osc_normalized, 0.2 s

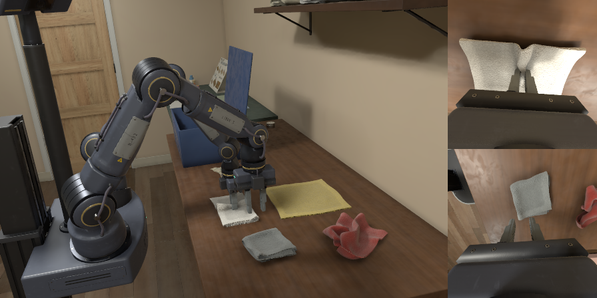R 500 -145 162, 0 0 -100, 100 -1 0, 30. L 497 153 22, 0 0 -100, 0 -100 0, 10. Base. Camera 231 -1137 711, 18 93 -33, 97 -21 -8

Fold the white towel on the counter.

[0.000, 0.000, 0.000, 0.000, 0.000, 0.000, 0.46, -0.007, 0.000, 0.073, 0.000, 0.000, 0.000, 0.89, 0.000, 0.000, 0.000]
